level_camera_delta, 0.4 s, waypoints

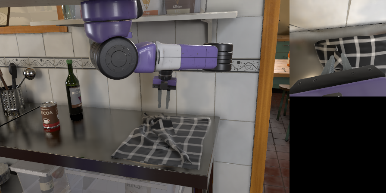R 70 451 1278, -8 99 11, 98 9 -16, 26. Camera 1416, -1 30 95, 100 5 0

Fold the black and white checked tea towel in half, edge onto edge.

R564498452500489507499
